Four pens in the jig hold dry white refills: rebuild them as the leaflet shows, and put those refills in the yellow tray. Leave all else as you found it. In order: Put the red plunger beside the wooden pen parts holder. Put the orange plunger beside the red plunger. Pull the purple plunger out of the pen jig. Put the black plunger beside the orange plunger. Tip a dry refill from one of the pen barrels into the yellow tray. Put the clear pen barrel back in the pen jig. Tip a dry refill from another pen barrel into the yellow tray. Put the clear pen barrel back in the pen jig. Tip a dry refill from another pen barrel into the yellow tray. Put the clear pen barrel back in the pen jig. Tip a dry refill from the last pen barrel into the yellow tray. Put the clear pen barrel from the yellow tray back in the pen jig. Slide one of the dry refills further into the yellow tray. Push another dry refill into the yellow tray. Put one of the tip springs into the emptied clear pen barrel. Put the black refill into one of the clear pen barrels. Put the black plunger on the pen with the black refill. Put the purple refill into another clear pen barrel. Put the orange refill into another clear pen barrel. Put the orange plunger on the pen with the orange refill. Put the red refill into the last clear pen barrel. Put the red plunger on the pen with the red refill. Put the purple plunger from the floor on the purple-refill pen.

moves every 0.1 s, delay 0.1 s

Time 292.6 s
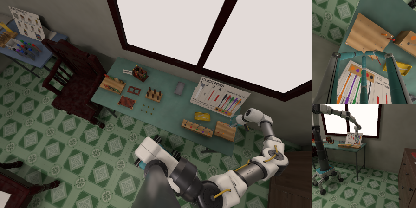C569 R666793316500600500407500538007t500489698i508504698m492504698e635673245 E539569

Rt500502501i498500501m502499501
Ri498499501
Rt500505500i496498500m504498500
Rt500504500i496498500m504498500
Rt500501500i499500500m501500500
Rt500502499i496497498m504498498
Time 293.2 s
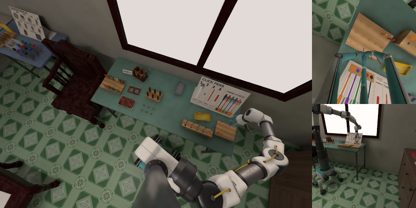C569 R666792316500600500407500538001t500493700i505504700m495503700e635673245 E539569

hold
Rt500504499i496497498m504497498
hold
hold
R498489500
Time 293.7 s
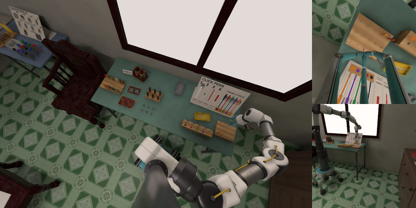C569 R666793316500600500407500538000t500493700i505503699m495503699e635673245 E539569

R498478500
R498464500
R498454499
R496444499
R490437499
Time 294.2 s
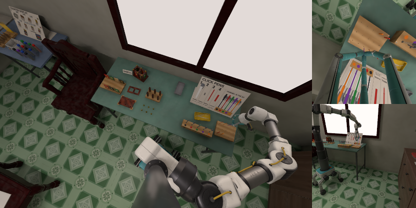C569 R666781316500600500407500538000t500493700i505503699m495503699e637666242 E539569

R480436497e507460480
R468440495e506462479
R454452493e504467479
R444464492e502473483
R436478491
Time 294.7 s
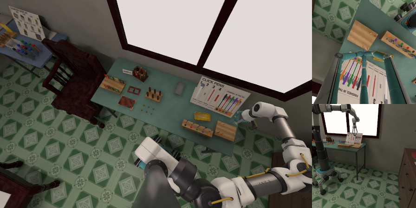C569 R654757314501600500407500538000t500493700i505503699m495503699e641650234 E539569

R432488491
R430495490
R430498490
R432499490m503497499
R437498491
